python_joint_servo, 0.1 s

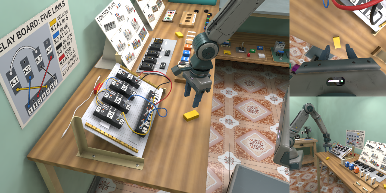R joints -5 27 14 122 -18 28 -18, 483 120 102, 9 -1 -100, 77 -63 8, 52. Torso joints 529. Base. Camera 298 831 708, 36 -68 -64, -88 -47 -1
arm.servo_j([-0.089, 0.474, 0.241, 2.123, -0.308, 0.487, -0.316])
arm.gripper.move(0.052)
torso.move(0.529)
base.move(0.000, 0.000, 0.000)

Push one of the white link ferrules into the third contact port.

arm.servo_j([-0.054, 0.564, 0.249, 2.121, -0.330, 0.458, -0.393])
base.move(0.000, 0.000, -0.001)
